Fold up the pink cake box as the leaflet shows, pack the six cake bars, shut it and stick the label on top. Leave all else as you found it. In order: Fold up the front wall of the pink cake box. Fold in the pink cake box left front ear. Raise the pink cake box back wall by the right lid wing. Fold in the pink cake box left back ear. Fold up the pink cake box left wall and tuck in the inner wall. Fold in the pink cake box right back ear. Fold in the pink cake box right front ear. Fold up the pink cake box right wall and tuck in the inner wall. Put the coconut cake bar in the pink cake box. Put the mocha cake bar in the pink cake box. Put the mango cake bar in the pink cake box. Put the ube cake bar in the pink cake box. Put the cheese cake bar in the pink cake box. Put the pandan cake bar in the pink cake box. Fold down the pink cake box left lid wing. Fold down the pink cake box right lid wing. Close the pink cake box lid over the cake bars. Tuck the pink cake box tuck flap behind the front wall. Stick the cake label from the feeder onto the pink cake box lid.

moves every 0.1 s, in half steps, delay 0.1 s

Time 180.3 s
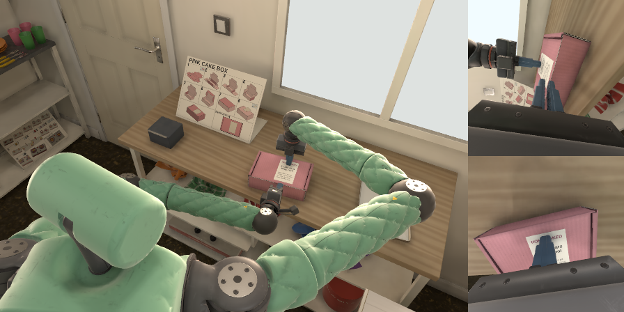C545 R550768505501600499594499465000e611691395 L538766470534532589488595470000e398749453

L506544520475498509500
L511528527483500507500
R497504495 L509510525
R491504482 L506500516
R485506467 L499496503
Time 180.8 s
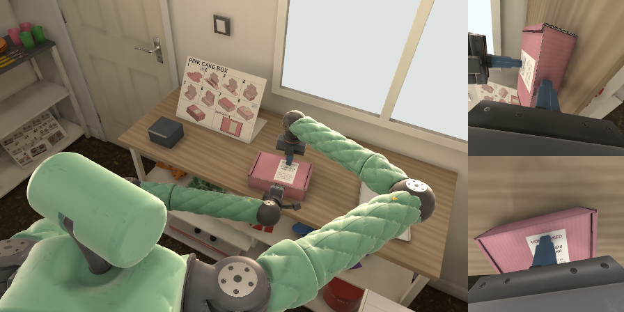C545 R550768504501600500594499465000e611691394 L540774476531545584484590458000e399750452

R482506454
R481506453
R480506456
R480506456
R480506456e505504489
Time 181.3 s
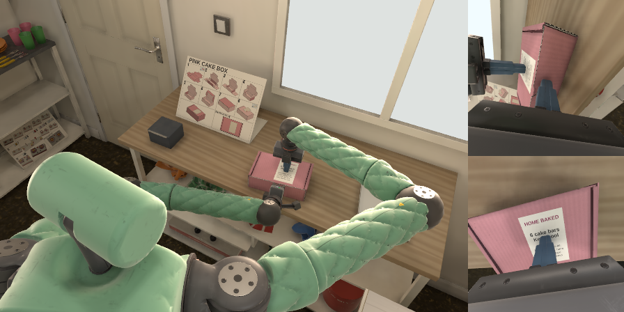C545 R546768493501600500594499465000e614691388 L540773476531545584484590458000e399750452

R480506456e507498488
R481506453
R484502458
R489488473
R502468492499500503520 L496494498500500500515
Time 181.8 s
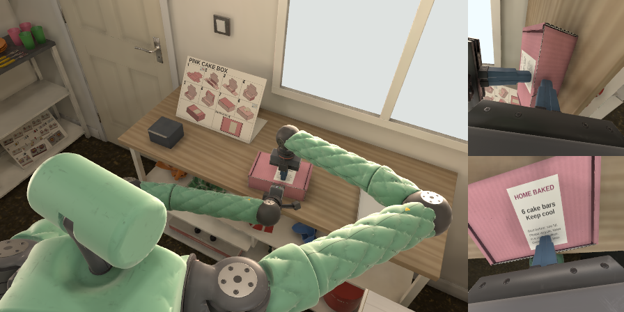C545 R542767484501600499594499465000e617690384 L540773476531544584484590458000e399750452

R528444503508500512500 L480476473494500502500
R557434506514500522535 L460456450486500504530e484492506
R572432503517502525500 L447442461483500507500
R573434504519502526520 L439436488483500507515
R573436509519502526500 L430436510483500507500
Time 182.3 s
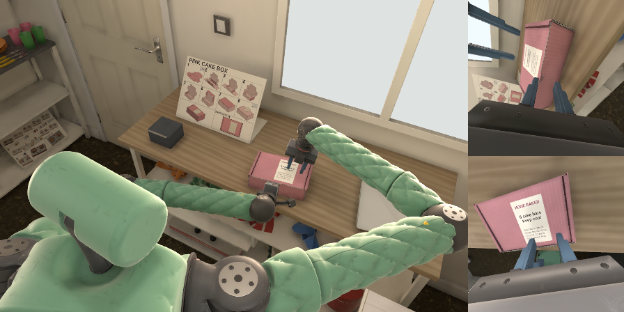C545 R557753486483598511592520466060e624687367 L530763469530555578481584449045e392747455

R568438512517502525500 L425436521481500508515
R539462508511500517500 L428436522481500508500
R513484501 L436436519484498508500
L460460512491498504500e478478514
L485484503e497488507
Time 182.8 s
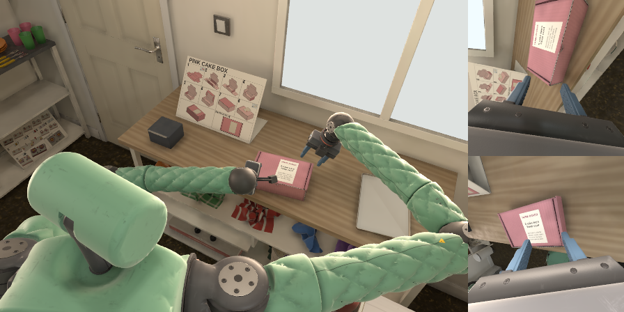C545 R566744488471594519588534467060e626686357 L514748474526567569476574437060e380741459

Le506498501
hold
hold
hold
hold
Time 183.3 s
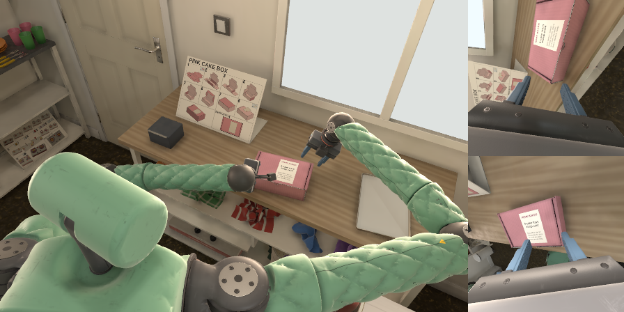C545 R566745487471594519588534467060e626686357 L514748474526567570477574437060e380740460

hold
hold
hold
hold
hold
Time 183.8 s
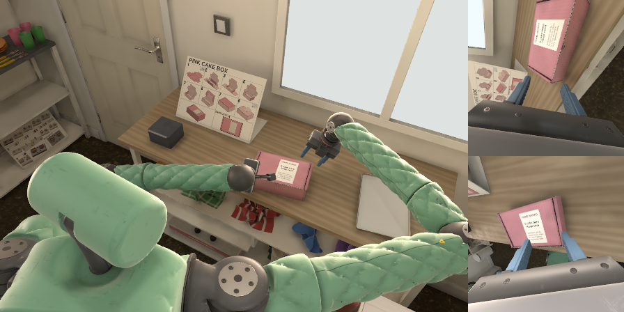C545 R566745487471594519588534467060e626686357 L514748474526567570477574437060e380740460

hold
hold
hold
hold
hold
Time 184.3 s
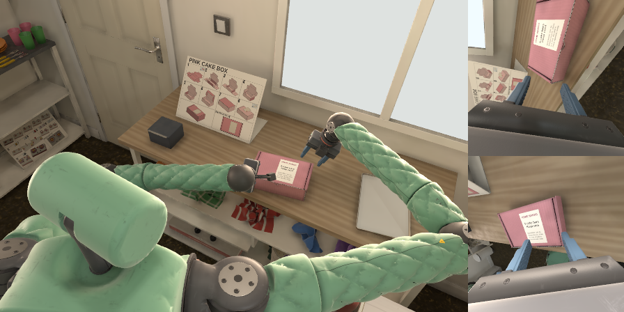C545 R566745487471594519588534467060e626686357 L514748474526567570477574437060e380740460

done
